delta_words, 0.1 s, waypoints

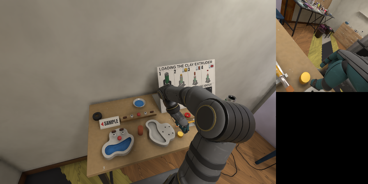R 222 553 369, 15 98 8, 49 0 -87, 25, tips 13 14 104, 12 65 106, 5 36 62. Base. Camera 637, 0 64 76, 100 0 0

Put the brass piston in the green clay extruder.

R right 4 down 21 away 2 tipaway 0 close 1t500500500m500499500 B500500500
